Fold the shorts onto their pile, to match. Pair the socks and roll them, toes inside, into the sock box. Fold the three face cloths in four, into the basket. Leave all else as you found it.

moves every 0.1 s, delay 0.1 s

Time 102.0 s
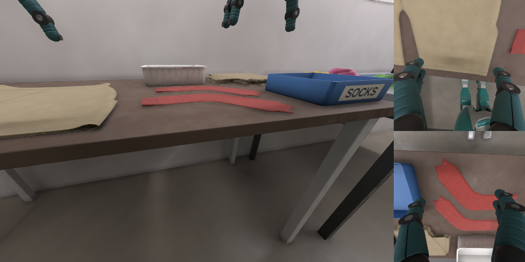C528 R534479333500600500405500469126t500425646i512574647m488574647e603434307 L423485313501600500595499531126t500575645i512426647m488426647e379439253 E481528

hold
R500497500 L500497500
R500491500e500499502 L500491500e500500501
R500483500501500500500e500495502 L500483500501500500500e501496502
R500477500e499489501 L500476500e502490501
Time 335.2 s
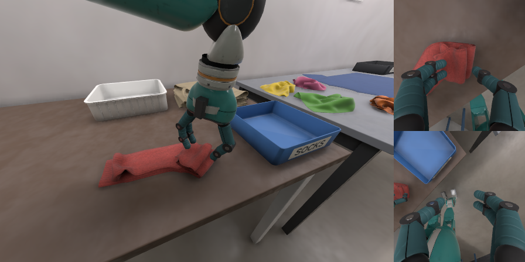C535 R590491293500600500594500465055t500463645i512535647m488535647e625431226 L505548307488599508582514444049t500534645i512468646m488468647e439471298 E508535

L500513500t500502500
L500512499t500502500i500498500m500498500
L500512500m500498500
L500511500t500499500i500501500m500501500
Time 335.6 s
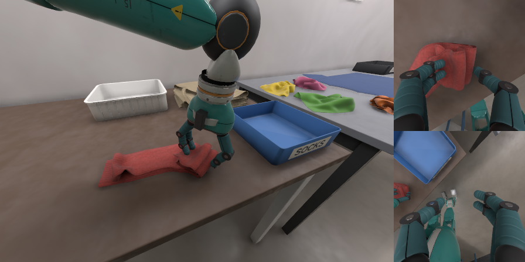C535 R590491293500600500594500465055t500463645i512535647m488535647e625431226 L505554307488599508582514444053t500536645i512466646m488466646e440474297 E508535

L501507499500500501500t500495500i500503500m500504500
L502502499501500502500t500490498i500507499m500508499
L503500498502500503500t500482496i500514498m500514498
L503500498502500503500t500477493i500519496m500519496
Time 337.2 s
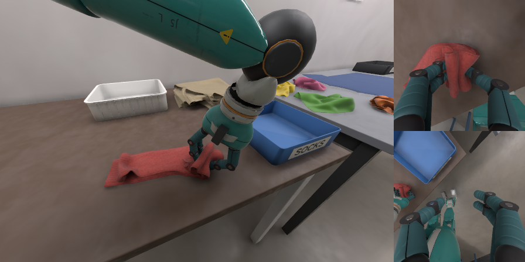C535 R590491293500600500594500465055t500463645i512535647m488535647e625431226 L508555304473594519578533447012t500514643i512485645m488485645e453475296 E508535

Lt500496499i500504499m500504499
Lt500499501i500502500m500502500
Lt500501501i500500501m500501501
Lt500501501m500500501
Lt500501501
hold
Lt500497499i500503499m500503499
Lt500490496i500508497m500509497
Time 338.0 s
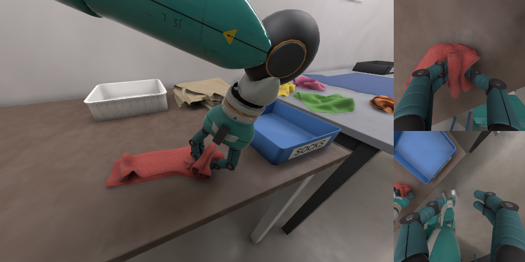C535 R590491293500600500594500465055t500463645i512535647m488535647e625431226 L508555304473594519578533447013t500516645i512485646m488485646e453475296 E508535

Lt500483492i500513495m500514495
hold
Lt500483492i500514495m500514494
Lt500482491i500515494m500515493
L500501500499500498500
L499500500496499493500
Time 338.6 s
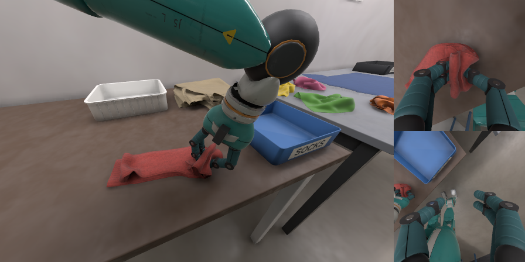C535 R590491293500600500594500465055t500463645i512535647m488535647e625431226 L508555304473594518578533447006t500512643i512488645m488488645e453475296 E508535

L498499501492499488500m500515494
L497498502491498486500
L497498501491498486500
L498498501492498487500t500482491
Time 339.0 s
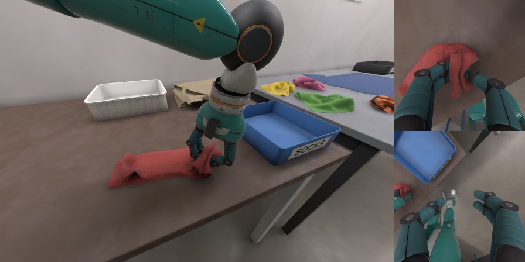C535 R590491293500600500594500465055t500463645i512535647m488535647e625431226 L507555305489599508583513446006t500512643i512488645m488489645e440476297 E508535

L498499501491498487500
L498499501491498486500
L497499501492498486500
L497499501492498486500
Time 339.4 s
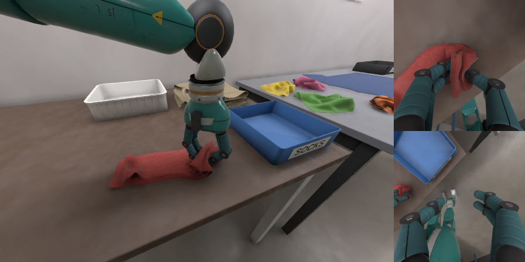C535 R590491293500600500594500465055t500463645i512535647m488535647e625431226 L507554305509599495585490448006t500512644i512489645m488490645e428479296 E508535

L497498502492498486500
L496498502492498486500
L496499502492498486500
L496499502492497486500
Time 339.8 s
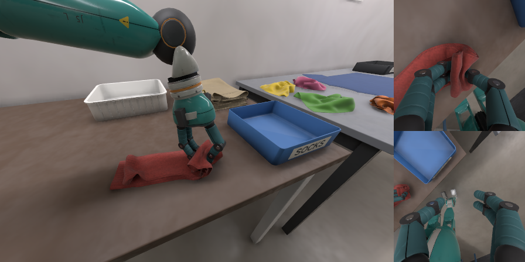C535 R590491293500600500594500465055t500463645i512535647m488535647e625431226 L506553305529594484582467453005t500512644i512489645m488490645e417484293 E508535

L497499501493497486500
L497499501493497486500t500481491
L497499502493498486500
L496500502493498486500
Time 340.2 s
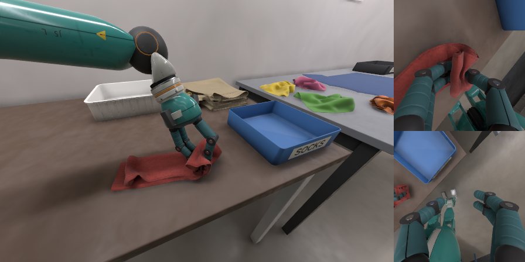C535 R590491293500600500594500465055t500463645i512535647m488535647e625431226 L505552306549584475574446461005t500512644i512490644m488490645e409490288 E508535

L496501502493498486500t500481490i500514495m500514494
L496501502493498486500
L496501502493497486500t500480490
L496501501493497486500
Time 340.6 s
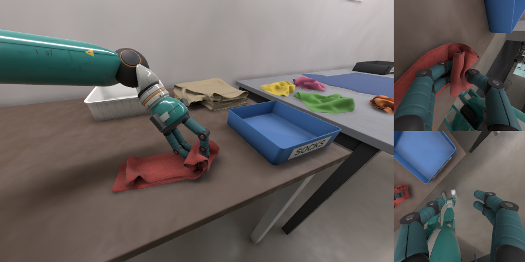C535 R590491293500600500594500465055t500463645i512535647m488535647e625431226 L504552307565569469562428470005t500512644i512490645m488490645e404498282 E508535

L496501501494498485500m500514494
L496501502494498485500
L496501502494498488500i500514494
Lm500514494
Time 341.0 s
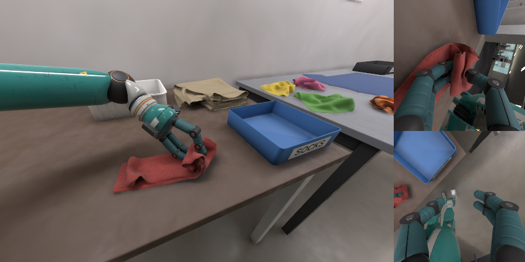C535 R590491293500600500594500465055t500463645i512535647m488535647e625431226 L502552308579550466546414479004t500512644i512491645m488491645e403507277 E508535

L500500499499499498500
hold
hold
Lt500479489
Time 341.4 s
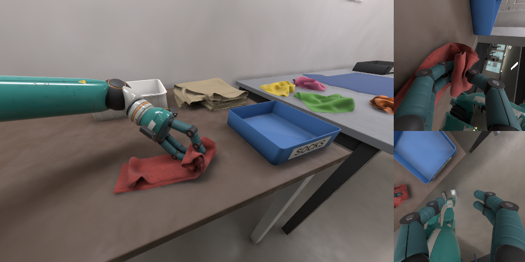C535 R590491293500600500594500465055t500463645i512535647m488535647e625431226 L502552307581547466543412482004t500512645i512491645m488491645e402507276 E508535

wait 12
L501499500
L501497500t500485493i500508497m500509497
L501495500500501500500t500498498i500498500m500498500
L500495500t500505501i500493502m500493502
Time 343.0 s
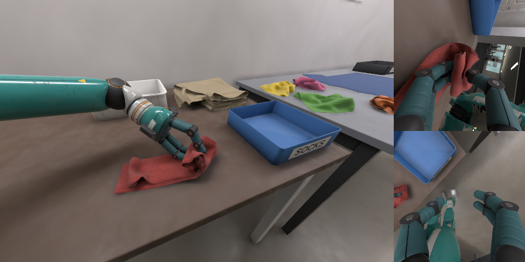C535 R590491293500600500594500465055t500463645i512535647m488535647e625431226 L502551307581547465543412481006t500513645i512490645m488490645e402507276 E508535

L500495500t500514501i500485502m500484502
L500496500t500508501i500491501m500491501
L501495500t500513500i500486500m500487500
L500496500t500503500i500497500m500497500
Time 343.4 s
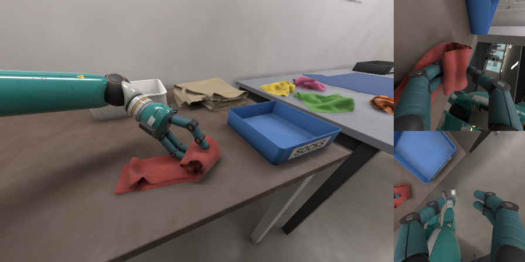C535 R590491293500600500594500465055t500463645i512535647m488535647e625431226 L502549307581547465543412481029t500524646i512477647m488478647e402506277 E508535

L497497501500499500500t500509500i500491500m500491500
L494498502t500503500i500497500m500496500
L492498503500499500500t500506500i500494500m500493500
L491499504t500503500i500497500m500497500
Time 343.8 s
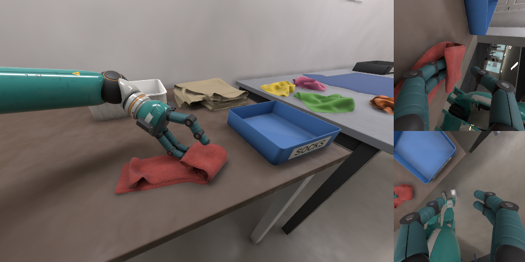C535 R590491293500600500594500465055t500463645i512535647m488535647e625431226 L500547308581547466543412482043t500530646i512471647m488471647e400505276 E508535

L491499504500499500500t500504500i500496500m500496500
L492499504t500503500i500496500m500497500
L492499503500499500500t500503500m500497500
L491499504t500504500i500496500m500496500
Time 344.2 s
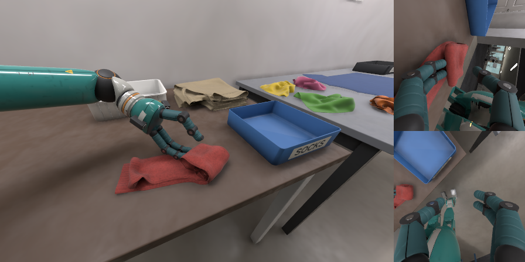C535 R590491293500600500594500465055t500463645i512535647m488535647e625431226 L496547310582547467544412482051t500534646i512466647m488467647e398504275 E508535

L492498503500499500500t500503500m500497500
L493498503i500498500
L495499502
L498500501
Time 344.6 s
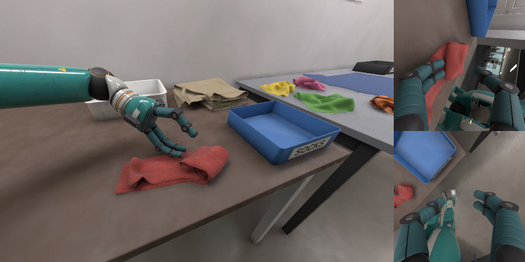C535 R590491293500600500594500465055t500463645i512535647m488535647e625431226 L493546311582547468544412483056t500537646i512464647m488464647e397504275 E508535

hold
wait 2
L502497499502500506500t500502500i500498500m500498500e498487506
L504495498505501513500t500504500i500496500m500496500
L505493499507501516500
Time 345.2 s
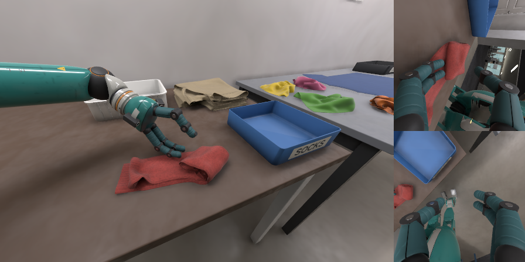C535 R590491293500600500594500465055t500463645i512535647m488535647e625431226 L494546311579553469549415481057t500538646i512463647m488463647e396499277 E508535

L506494498506502516500t500504500i500496500m500496500
L505493498506502515500t500503500i500497500m500497500
L505493498506501515500t500504500i500496500m500496500
R500500500 L505493498507501516500i500496500m500496500
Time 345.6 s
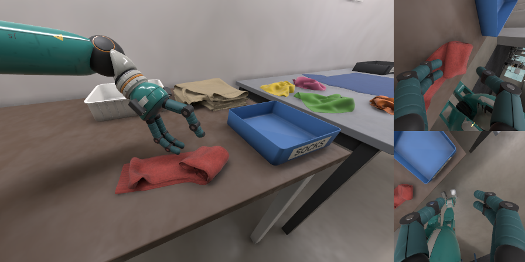C535 R590492293500600500594500465055t500463645i512535647m488535647e625431226 L496544310564572473566431472066t500542646i512459647m488459647e399488283 E508535

L505493498507502516500t500504500i500496500m500496500
L506494498506502516500i500496500m500496500
L506495498506501515500t500503500
L508498497507502515500
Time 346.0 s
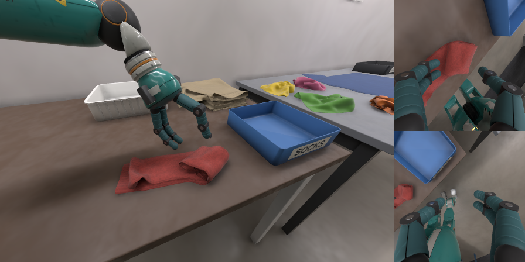C535 R590492293500600500594500465055t500463645i512535647m488535647e625431226 L498541309545587480580451464074t500546646i512455647m488455647e406479289 E508535

L509502496507502516500t500501500
L510504496507502516500
L510504496508503515500
L509504496508503515500
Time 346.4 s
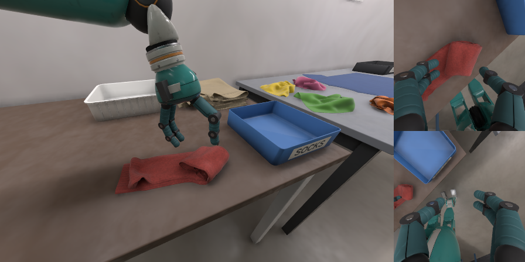C535 R590492293500600500594500465055t500463645i512535647m488535647e625431226 L501542308523597489587475458076t500547646i512454647m488454647e418474295 E508535

L509504496508502516500
L510504496508502516500
L510505496508503515500
L510505496507502515500
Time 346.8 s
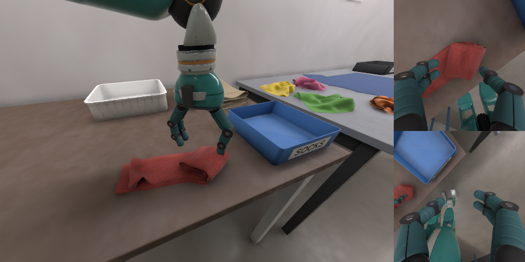C535 R590491293500600500594500465055t500463645i512535647m488535647e625431226 L505544306500600501588501453076t500547646i512454647m488454647e434471298 E508535

L509505496507502515500i500501500
L506506497506502511500t500496500i500503500m500503500
L503508499504501506500t500498500i500502500m500502500
L501510500502500504500t500495500i500504500m500504500
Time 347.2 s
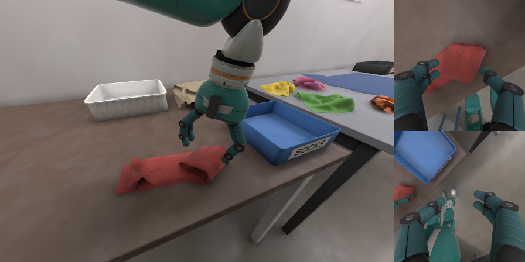C535 R590492293500600500594500465055t500463645i512535647m488535647e625431226 L507547305482598511585521452074t500546646i512455647m488455647e446470297 E508535

L500510499502500504500t500499500i500502500m500502500
L501510499502500504500t500496500i500503500m500503500
L502509499502500503500t500499500i500501500m500501500
L501509499502500503500t500496500i500503500m500503500
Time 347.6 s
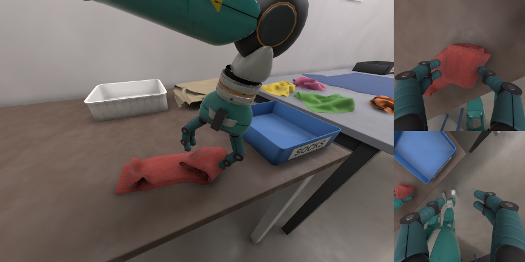C535 R590491293500600500594500465055t500463645i512535647m488535647e625431226 L508551305476596514584528453068t500542646i512458647m488458647e451472297 E508535

L500509500502500504500t500501500i500501500m500501500
L501506500
Li500499500m500499500
Lt500503500
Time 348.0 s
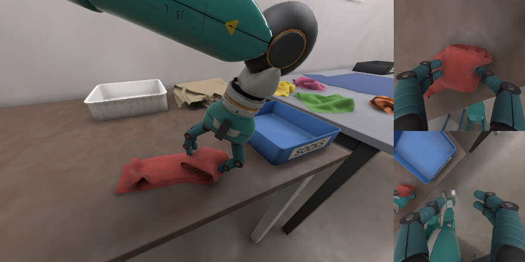C535 R590491293500600500594500465055t500463645i512535647m488535647e625431226 L508554305472595516583532453065t500541645i512459647m488459647e453474296 E508535

hold
Lt500504500
Lt500501500i500501500m500501500
L499502500499500498500m500502500
L499503500498500496500t500499500i500503500m500503500
L498504500498500495500t500496500i500504500m500503500
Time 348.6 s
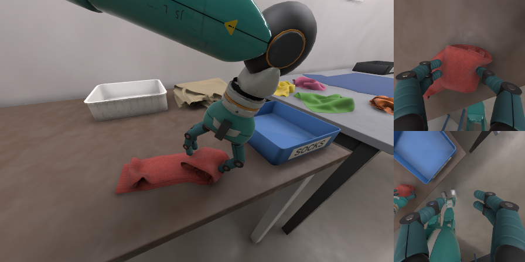C535 R590492293500600500594500465055t500463645i512535647m488535647e625431226 L508554305474596515583530453065t500541645i512459647m488459647e451474296 E508535

L498504500497500496500t500489499i500509499m500508499
L498504501497500496500t500481497i500515498m500514498
L499503501498500496500t500477495i500518497m500518497
L499502500i500514498m500515498
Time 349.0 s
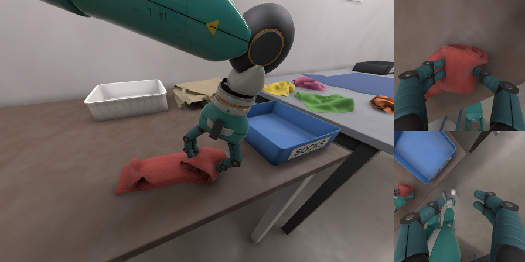C535 R590492293500600500594500465055t500463645i512535647m488535647e625431226 L508555305481598511585522452041t500527643i512470646m488469646e447475297 E508535

L499501500500500500500t500492499i500508499m500509499
L500500500501500502500t500502501i500501500m500501500
L500500501t500510504i500495502m500495502
L499500501501500502500t500513504i500492502m500492502
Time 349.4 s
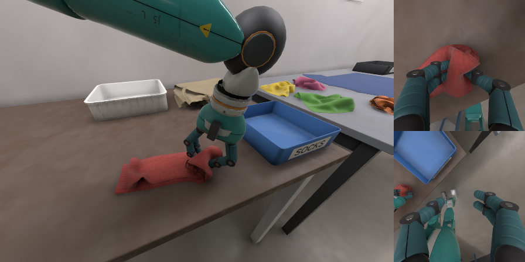C535 R590491293500600500594500465055t500463645i512535647m488535647e625431226 L508556305480597511585523452022t500518642i512479644m488478644e448475297 E508535

Lt500509503i500495502m500496502
L500500500501500502500t500506502
L500501500501500502500t500501501i500502500m500503500
L500501500501500502500t500494499i500505499m500505499
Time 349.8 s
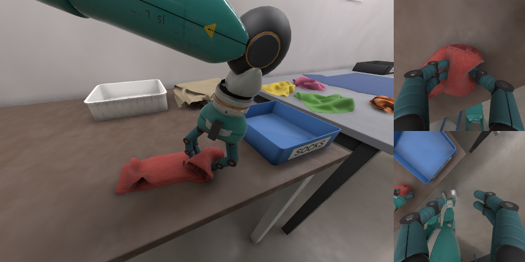C535 R590491293500600500594500465055t500463645i512535647m488535647e625431226 L507555305478597513584525453036t500527645i512473646m488473647e449475296 E508535

L499501500501500502500t500486496i500511497m500511497
L499502501501500502500t500478492i500517495m500517495
L499501501501500502500t500480492i500516495m500516495
Lt500489497i500510498m500510498
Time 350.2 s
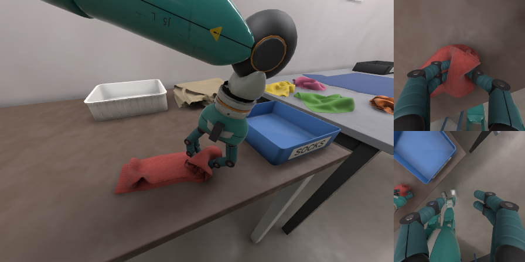C535 R590492293500600500594500465055t500463645i512535647m488535647e625431226 L507556306475596514584528453012t500513641i512484644m488484644e451475296 E508535

Lt500495500i500505500m500505500
Lt500499501i500502501m500502501
Lt500499501
L500500500t500500501i500501500m500501500
Lt500500501i500501500m500501500
Lt500500501
L500500500499499498500i500501500m500501500
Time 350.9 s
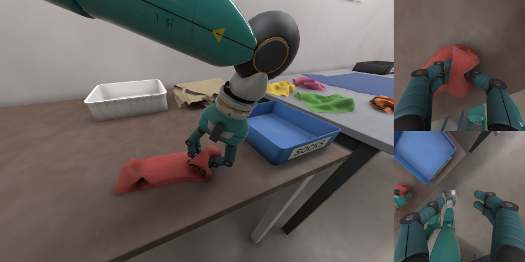C535 R590491293500600500594500465055t500463645i512535647m488535647e625431226 L507556306475596514583529453015t500515645i512483646m488484646e451475296 E508535

L499499501497498493500t500502500i500499500m500499500
L497498501495496489500t500503500i500499500m500498500e476498503
L497498501494495487500t500504501i500498501m500498501
L497498500494495487500t500501501i500500501m500500501
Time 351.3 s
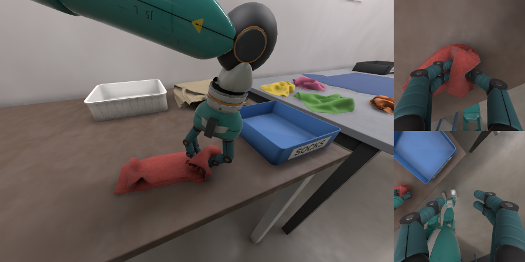C535 R590491293500600500594500465055t500463645i512535647m488535647e625431226 L506555306488599507589514456020t500519645i512482646m488482646e442474297 E508535

L498498500494496487500t500499499
L498498500494496487500t500493498i500504499m500505499
L497498501494495487500t500488495i500508497m500509497
L497498501494495486500t500487495i500509496m500510496
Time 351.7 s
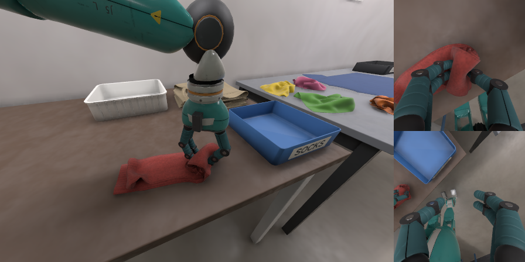C535 R590491293500600500594500465055t500463645i512535647m488535647e625431226 L506554306507600498592493462014t500515644i512484646m488484646e430477296 E508535

L497499500494495485500t500491497i500507498m500507498
L496499500495494485500t500494498i500504499m500504498
L495499501496494485500m500503499
L495498501496493485500t500495499i500503500
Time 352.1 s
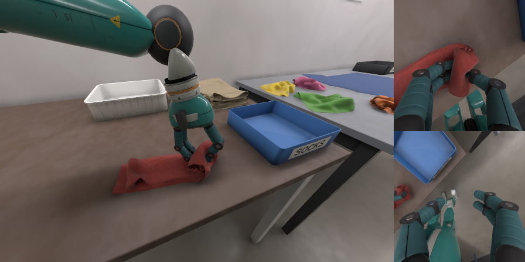C535 R590491293500600500594500465055t500463645i512535647m488535647e625431226 L505553306529595492591470471011t500514644i512486645m488486645e417481293 E508535

L495499500496493485500t500496499i500502500m500502500
L496499500496494484500t500497499
L496499500496494484500t500498499i500501500m500501500
L496499500496494485500
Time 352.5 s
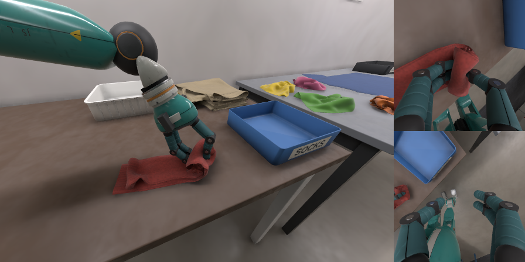C535 R590491293500600500594500465055t500463645i512535647m488535647e625431226 L503552306551586490584449482013t500515645i512485646m488485646e404486287 E508535

L495500500497494485500t500499500i500501500m500501500
L495500500498494484500i500501500
L495500500498493484500t500499500i500499500
L495501500499493484500m500501500
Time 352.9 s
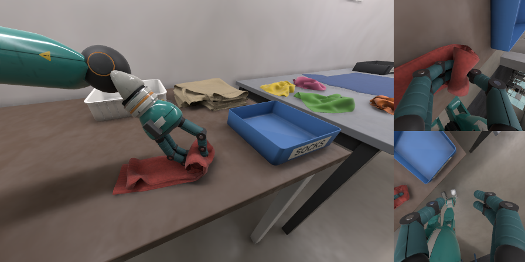C535 R590491293500600500594500465055t500463645i512535647m488535647e625431226 L501552307569572493571430492014t500516646i512484646m488484646e395492279 E508535

L495501499499494484500
L495500499499494484500i500501500
L496500500499494484500t500499500
L496501500499494486500m500501500
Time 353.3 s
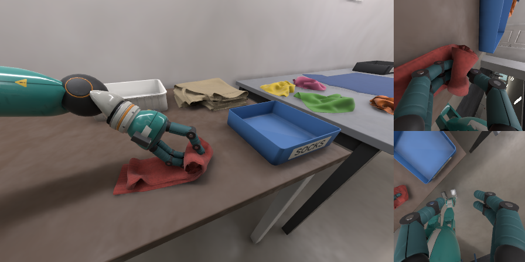C535 R590491293500600500594500465055t500463645i512535647m488535647e625431226 L499552307585553499553415498015t500516646i512483647m488484647e388502269 E508535

Li500501500
L499500500500499497500
hold
hold
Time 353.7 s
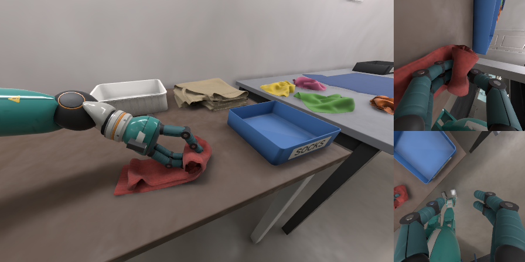C535 R590491293500600500594500465055t500463645i512535647m488535647e625431226 L499552307588547501547412500015t500516646i512484647m488484647e387506265 E508535

hold
L500499500
L499497500t500500499i500499500m500499500
L498496499t500506500i500494500m500494500
L498496499t500504500i500497500m500497500
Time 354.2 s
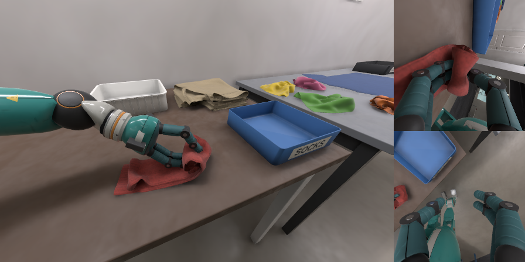C535 R590491293500600500594500465055t500463645i512535647m488535647e625431226 L498551307588547501547412500018t500518646i512482647m488483647e386505265 E508535

L498496500t500512500i500490500m500489500
L498495500t500504500i500498500m500497500
L499495500t500510500i500490500m500490500
L498496500t500502500i500497500m500497500
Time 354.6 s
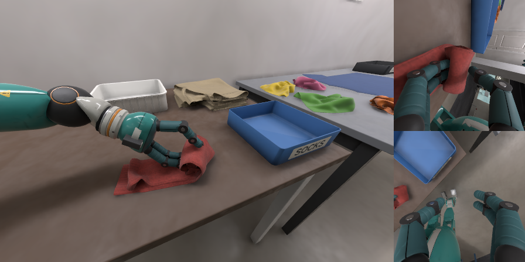C535 R590491293500600500594500465055t500463645i512535647m488535647e625431226 L498549306588547501547412501034t500526646i512476647m488475647e385504265 E508535

L495497499500499500500t500508500i500491500m500491500
L493497499500498500500t500502500i500497500m500497500
L492497499500497500500t500507500i500493500m500493500
L492498499500497500500t500502500i500497500m500497500
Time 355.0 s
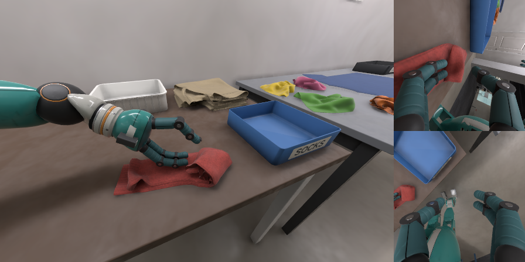C535 R590491293500600500594500465055t500463645i512535647m488535647e625431226 L495547306588547504547412502046t500532646i512469647m488469647e383502263 E508535

L492498500500497500500t500506500i500494500m500494500
L492498499500497500500t500503500i500497500m500497500
L491498499500497500500t500505500i500495500m500495500
L492498499500497500500
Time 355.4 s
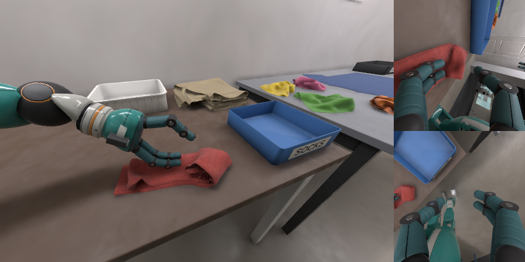C535 R590491293500600500594500465055t500463645i512535647m488535647e625431226 L491546306588547508547412504056t500537646i512464647m488464647e379500261 E508535

L492497499500498500500t500504500i500496500m500496500
L492498499500498500500
L495499500
hold
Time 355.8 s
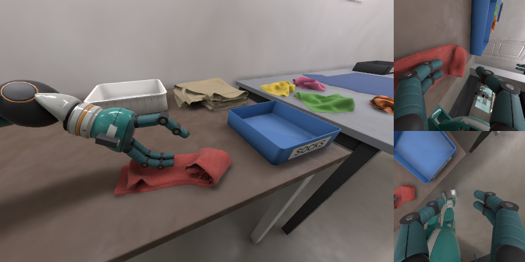C535 R590491293500600500594500465055t500463645i512535647m488535647e625431226 L488546306588547510547412505063t500541646i512461647m488461647e377498259 E508535

hold
hold
L504497499500502506500i500499500m500499500
L508495499500505513500t500502500i500498500m500498500
L510493500500506516500
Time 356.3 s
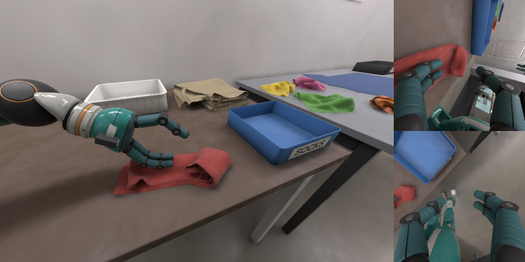C535 R590491293500600500594500465055t500463645i512535647m488535647e625431226 L490545306585552509552415504064t500541646i512460647m488460647e379492265 E508535

L510494499500506516500e516472530
L509494500500506516500
L509494500500506517500t500501500i500499500m500498500
L510494499500506517500
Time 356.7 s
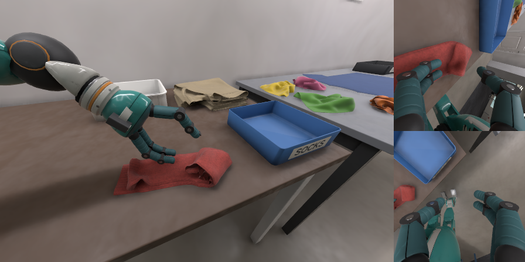C535 R590491293500600500594500465055t500463645i512535647m488535647e625431226 L493543305571571502571429498067t500543646i512459647m488459647e386482277 E508535

L510494499500506516500t500502500i500498500
L510495499500506516500
L510494500501506516500i500498500m500499500
L510494500500506516500
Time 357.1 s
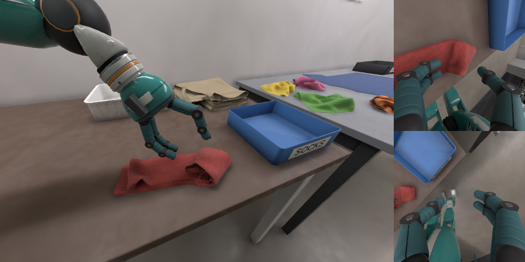C535 R590491293500600500594500465055t500463645i512535647m488535647e625431226 L497541304551586497585449491070t500544646i512457647m488457647e398477286 E508535

L511495499500506516500
L512498499502506516500
L512502499504506516500
L513504498505507516500t500496500i500503500m500503500
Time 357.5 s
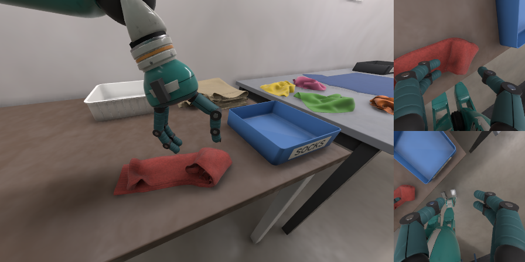C535 R590491293500600500594500465055t500463645i512535647m488535647e625431226 L502539304529596495594470482071t500544646i512456647m488457647e414472294 E508535

L513503498506507516500t500498500i500502500m500502500
L513503498506507516500t500496499i500504499m500504499
L513504499505507516500t500500499i500500499m500500499
L513504499505506516500i500501500m500501500
